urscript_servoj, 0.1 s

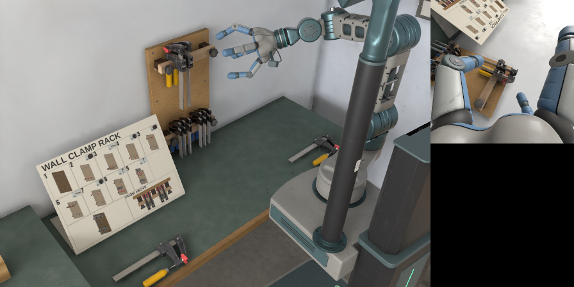R joints 70 -69 -9 121 -53 7 11, 500 101 478, 53 78 -33, 57 -4 82, 105, tips 0 -62 157, 124 0 138, 0 62 158, -120 0 142. Torso joints 551. Base. Camera -533 855 1119, 65 -45 -61, -57 -82 0
servoj([1.2285, -1.2051, -0.1608, 2.1129, -0.9255, 0.1179, 0.1950])
rq_move(89)
set_thumb([0.000, -0.062, 0.157])
set_index([0.124, 0.000, 0.138])
set_middle([0.000, 0.062, 0.158])
set_ring([-0.120, 0.000, 0.142])
set_torso([0.551])
set_base([0.000, 0.000, 0.0000])

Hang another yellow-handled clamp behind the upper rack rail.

servoj([1.1680, -1.2946, -0.3217, 2.1558, -0.7093, 0.2672, 0.3969])
set_ring([-0.124, 0.000, 0.138])
